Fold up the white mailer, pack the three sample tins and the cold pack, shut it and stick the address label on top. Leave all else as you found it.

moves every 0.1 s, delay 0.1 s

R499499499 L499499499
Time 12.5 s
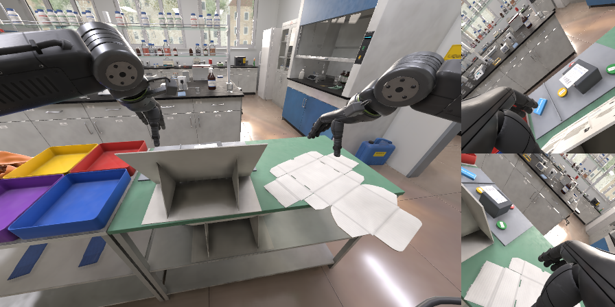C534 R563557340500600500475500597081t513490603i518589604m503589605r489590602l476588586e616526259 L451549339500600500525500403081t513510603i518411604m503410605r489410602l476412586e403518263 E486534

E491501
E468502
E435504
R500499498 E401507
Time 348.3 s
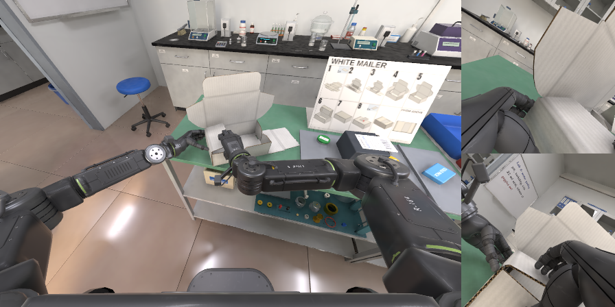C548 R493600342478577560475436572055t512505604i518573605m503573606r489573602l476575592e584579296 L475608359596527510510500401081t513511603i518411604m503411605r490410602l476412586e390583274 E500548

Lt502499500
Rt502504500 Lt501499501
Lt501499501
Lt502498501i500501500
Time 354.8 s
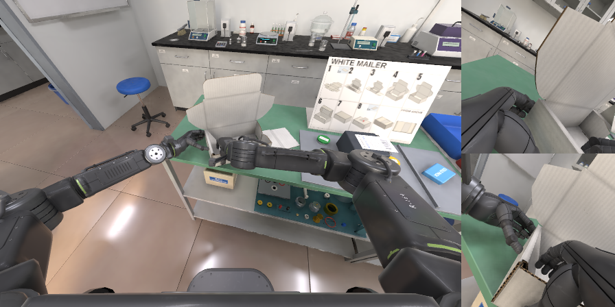C548 R489611343477595520479475595055t513505604i518574605m503573605r489573602l476575592e580578298 L475608359596528510510500400081t513509602i517419606m503411605r490410602l476412586e390583274 E500548

R500500499499499500500 Li500503501
R499500498498499501500
R497500497497499502500t500502500
R496501497496498503500i501498500
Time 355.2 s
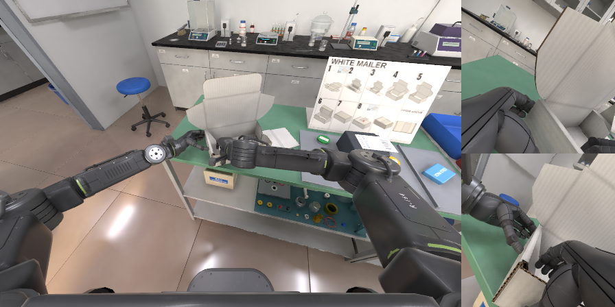C548 R489611343477595518479477595055t512506604i518574605m503573605r489573602l476575592e580578298 L475608359596528510510500400081t513509602i517419606m503411605r490410602l476412586e390583274 E500548

R495502496496498503500i501498501 Li500502500
R496503496
R496503496498499502500i501497501
R496504497t501500500e497500501
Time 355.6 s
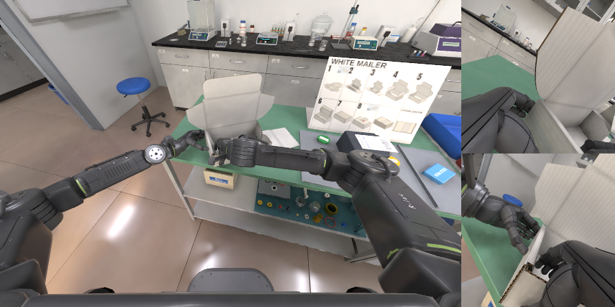C548 R487612342474595514478479595054t512507604i518574606m503573605r489573602l476575592e579579298 L475608359596528510510500400081t513509602i517419606m503411605r490410602l476412586e390583274 E500548

R495504497t500499500
R494505497499500501500t500499500i502496500
R493505496 Li501502501
R501500500500500500500i503495500 L501499499500500500500t503498501i501503501
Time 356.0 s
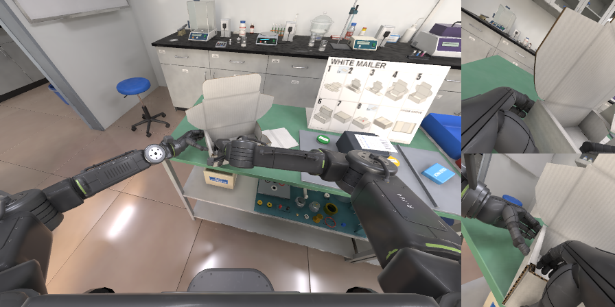C548 R486612341472595514479479596055t513506604i515575605m503573605r489573602l476575592e578579299 L474607359596528509510500400081t512509602i517419606m503411605r490410602l476412586e390584274 E500548

R502499500 Li501502500
Ri505495500 L501500500i500502500
Ri504496500 Li500501500
Lt504497500
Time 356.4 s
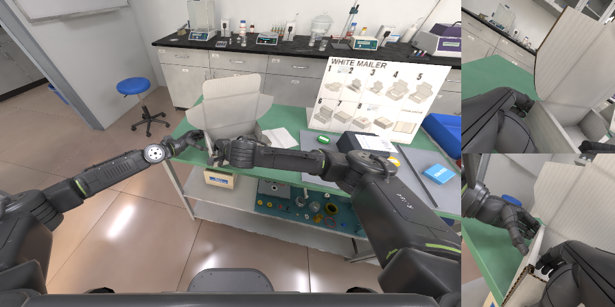C548 R487612341472595515479479596055t513505604i518572605m503573605r489573602l476575592e579579298 L474607359596528509509500400081t512510602i518420606m503411605r490410602l476412586e390584273 E500548

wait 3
Lt503497501i499502500
Ri502497500
Rt500502500 Lt503496501
Li499502501
Li499503501
Ri502498501 Li500502501
Li500501500
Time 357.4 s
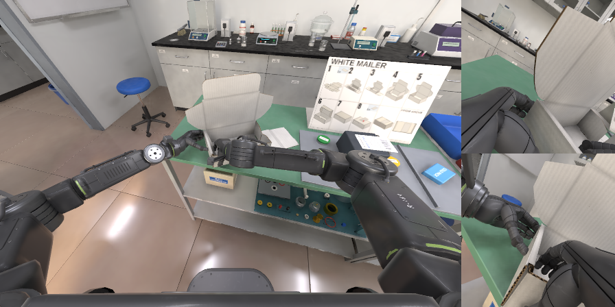C548 R487612341473595514479479596055t513506604i518573606m503573605r489573602l476575592e579579298 L474607359596528509509500400081t513509602i517419606m503411605r490410602l476412586e390584273 E500548

hold
Rt499502500 Li500501500
Ri501498500 Lt504497501
Li500501500
Li500501500
Li500500499
Li501500500
Rt500501501 Li500500501
Ri502498500 Li500501501
Lt503498500i500495499
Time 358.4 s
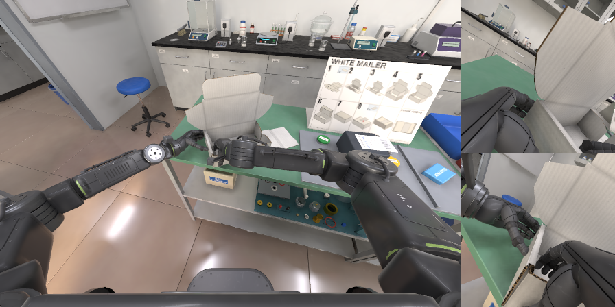C548 R487612341472595515479479596055t512506605i517573606m503573605r489573602l476575592e579579298 L474607359596528509509500400081t513509603i518418606m503411605r490410602l476412586e390584273 E500548

Rt501501500 Li500494498
Li500493498
hold
Ri502497499
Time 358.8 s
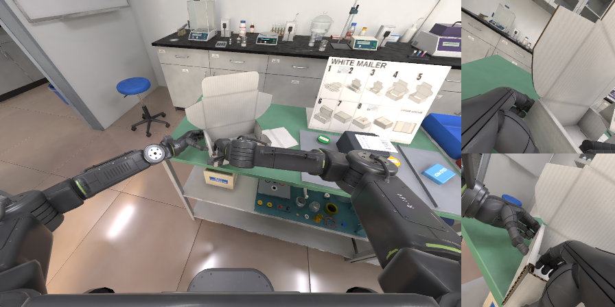C548 R487612341473595514479479596055t512506605i517573606m503573605r489573602l476575592e579579298 L474608359596528509509500400081t513509602i518412605m503411605r490410602l476412586e390584273 E500548

hold
Rt501501499 Li500501500
Ri502497500
hold
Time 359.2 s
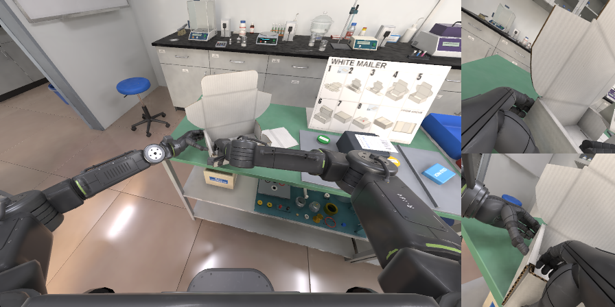C548 R487612341473595514479479596055t513506604i518573604m503573605r489573602l476575592e579579298 L474608359596528509509500400081t513509602i518411604m503411605r490410602l476412586e390584273 E500548

Ri502497501
hold
hold
hold
Rt500500501i502496500
hold
hold
Ri502497501
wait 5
Ri503497500
hold
Ri503497499
hold
Rt500500499
Ri502497500
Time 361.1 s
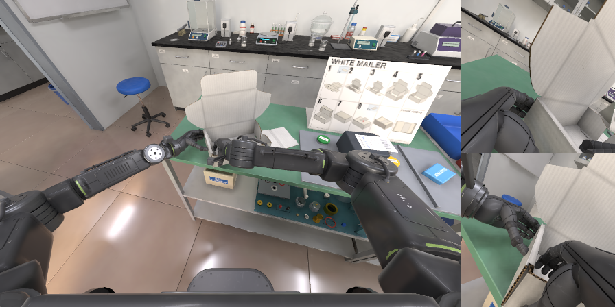C548 R487612341473595514479479596055t513505604i518573605m503573605r489573602l476575592e579579298 L474607359596528509509500400081t513509602i518411604m503411605r490410602l476412586e390584273 E500548

Rt499500499
hold
hold
Rt500500501
Ri501497501
hold
hold
hold
hold
Ri502498500
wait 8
R499500498
R497501498
R496501498
R495501498
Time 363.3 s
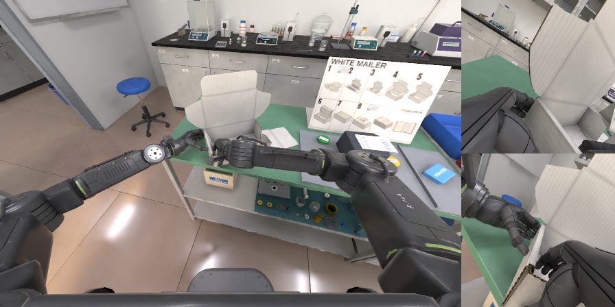C548 R486612341473595515479479596055t512505605i517573605m503573605r489573602l476575592e578579299 L474607359596528509509500400081t512509602i518411604m503411605r490410602l476412586e390584273 E500548

R495502497i503499500
R495502497
R494502497
R494502498
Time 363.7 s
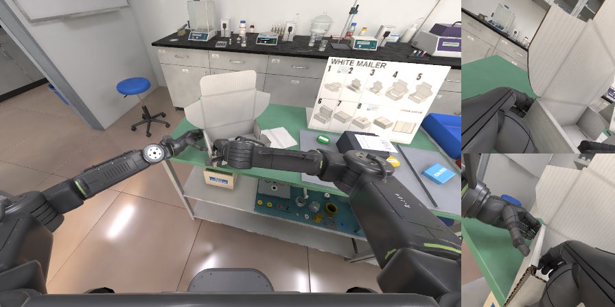C548 R485612341473595515480479596055t512505605i516573605m503573605r489573602l476575592e577579299 L474607359596528508509500400081t511509602i518411604m503411605r490410602l476412586e390585273 E500548

R493503498
R493503497
R493503497i505499500
R493503497t501501499 Lt506498501
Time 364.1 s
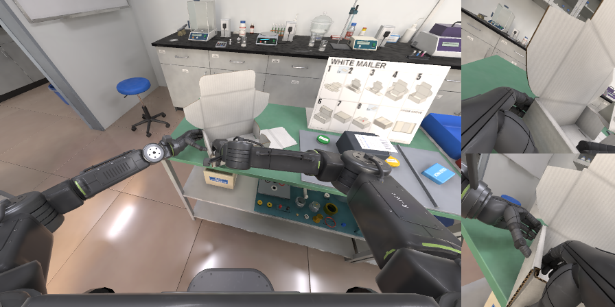C548 R484612341473595516480479596056t512505605i515573605m503573605r489573602l476575592e576580299 L474607359596528508508500400081t510509602i517411604m503411605r490410602l476412586e390585273 E500548

R493503497
R492504497t501502500
R492504497t501502500i506499501
Li500501500
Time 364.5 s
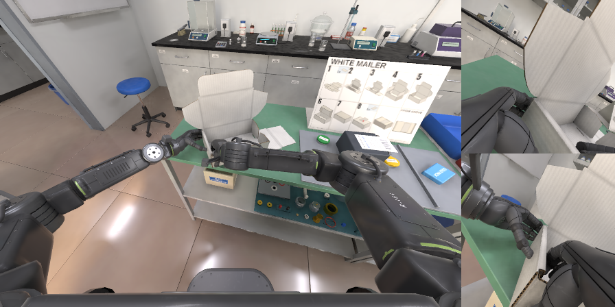C548 R483612341473595516480479596056t512505604i515573604m503573605r489573602l476575592e575580300 L474607359596528508508500400081t510510602i517410604m503411605r490410602l476412586e390585273 E500548

R502500499500499500500t501503500 L501499500500500500500t507497501i500503501
Ri507499501 Li500504501
Ri507499501 Li501505501
Ri506498501 Li500505501
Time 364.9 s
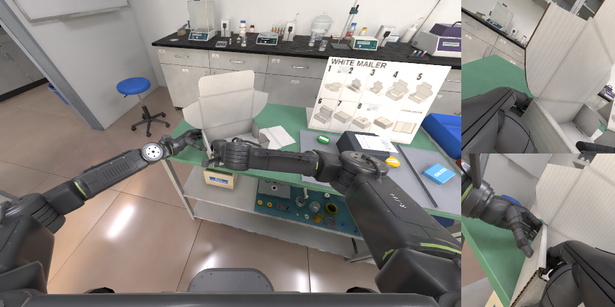C548 R484612341473595516481478596055t513505604i518573605m503573605r489573602l476575592e575580299 L474607358596528507507500400081t510509602i518412604m503411605r490410602l476412586e390586272 E500548

Li500506502
Ri504498501 Li500506502
Rt500502501 Li500507502
L502500500
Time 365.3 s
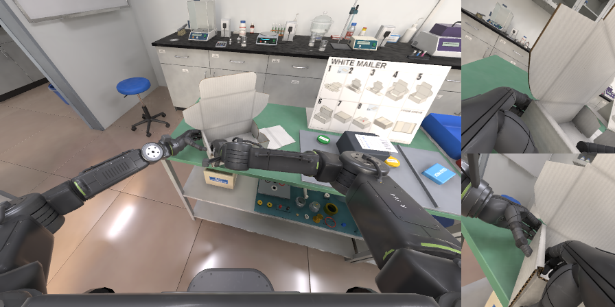C548 R484612341473595516481478596055t513506604i520573606m503573605r489573602l476575592e576580299 L474607358596528507507500400081t511509602i518417606m503411605r490410602l476412586e390586272 E500548

Rt499502501i503499500 Li500505501
hold
Ri502499500
Ri502499499 Li499505501
Rt499503499i501499499 Lt507498500
hold
Ri501499500
Ri501498500
Ri501498500
Ri501498500
Lt506497501
Ri500498500
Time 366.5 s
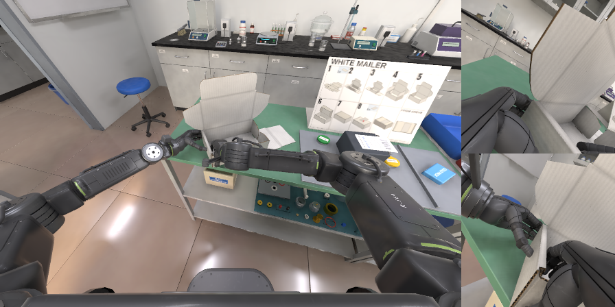C548 R484612341473595516480479596055t511506604i518573605m503573605r489573602l476575592e576580299 L474607359596528507508501400081t512509602i518418606m503411605r490410602l476412586e390586272 E500548

Ri500498501
Rt501502500 Lt505497501
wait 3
Rt502502500
Ri502498500
Rt502502501
hold
Rt502503501
hold
Li499504500
Rt502503500
hold
Li499505501
Li499507502
hold
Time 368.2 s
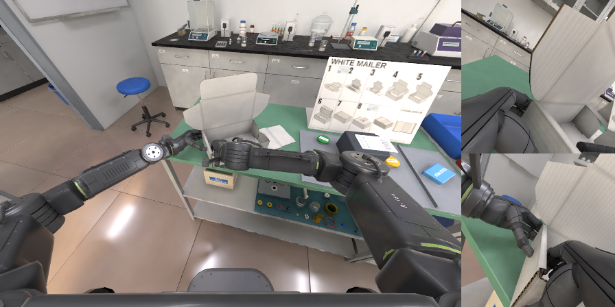C548 R484612341473595515480479596055t512506605i518573605m503573605r489573602l476575592e576580299 L474607359596528507507501400081t512509602i517418606m503411605r490410602l476412586e390586272 E500548

Li500506501
hold
Rt502503499 Li500505500
Li500504501
Li500505501
hold
Li499505501
Rt502503501
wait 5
Li500504500
hold
hold
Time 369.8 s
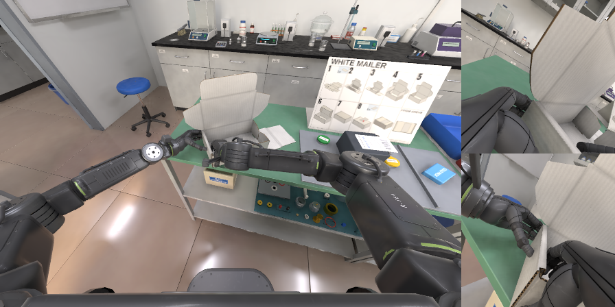C548 R484612341473595515480479596055t513506605i518573605m503573605r489573602l476575592e576580299 L474607359596528507507501400081t512509602i517418606m503411605r490410602l476412586e390586272 E500548

Li500504501
hold
Rt501503500 Li500505501
Li500506501
hold
hold
Li499506501
hold
hold
hold
hold
hold
hold
hold
hold
hold
hold
Li500506501
Rt500502500
hold
hold
hold
Rt501503500
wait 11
Ri501499500
hold
hold
hold
Ri502498500
hold
hold
hold
R500500499499499500500
R498501498499498500500
R497501498
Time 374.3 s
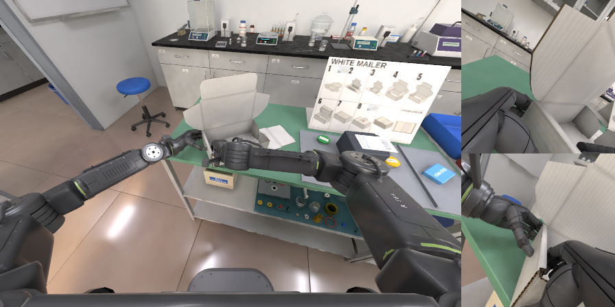C548 R484612341473595515480479596055t513506604i518573605m503573605r489573602l476575592e576580299 L474607359596528507507500400081t512509602i517419606m503411605r490410602l476412586e390586272 E500548

hold
R497500497 Lt505498500
R497500497
R496500497
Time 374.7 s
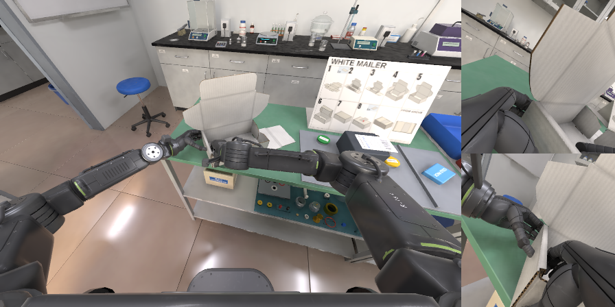C548 R483612341473595515479479596055t512506604i517573605m503573605r489573602l476575592e575580299 L474607359596528507507500400081t511510602i517419606m503411605r490410602l476412586e390586272 E500548

Rt502503500 Lt505497501
R497501498
R497501498
R497502498i504498501
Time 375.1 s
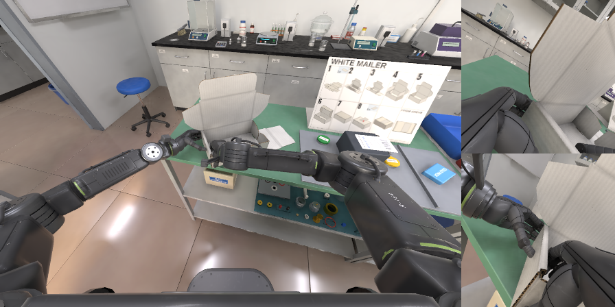C548 R483612340473595515479479596055t512506604i516573605m503573605r489573602l476575592e575580299 L473607359596528507507500400081t511510602i517419606m503411605r490410602l476412586e390586272 E500548

R496503497
hold
R496504498
R496504498
R496505498i505497500
